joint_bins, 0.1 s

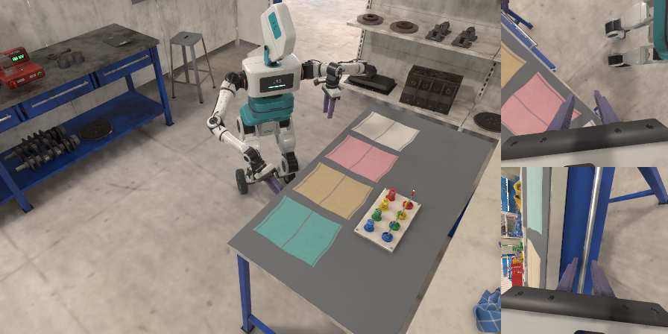R joints 64 34 -69 65 -102 35 -102, 732 -153 760, 64 46 -62, -50 -36 -79, 32. L joints 111 42 -82 99 110 -109 -30, 428 200 990, 0 0 -100, -100 1 0, 48. Torso joints 230. Base. Camera 1856 -591 2052, -72 18 -67, 26 97 -2

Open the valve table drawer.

128 128 128 128 128 128 128 0 128 128 128 128 128 128 128 96 128 128 128 128
